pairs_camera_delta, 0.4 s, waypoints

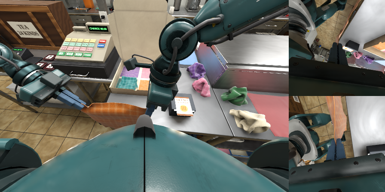R 15 49 310, -22 73 65, 10 -64 76, 2. L -215 30 323, 69 60 41, 9 -63 77, 2. Base. Head 0 52. Camera 496, 0 -62 -79

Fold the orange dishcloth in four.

R: position x=+1 y=-6 z=+7 rotation rx=-0.7 ry=+0.0 rz=+0.0 grip=-2 | L: position x=+0 y=-7 z=+6 rotation rx=-0.2 ry=-0.1 rz=+0.0 grip=-1 | base forward=+0 left=+0 turn_left=+0.0 | head pan=-0.2 tilt=-0.1
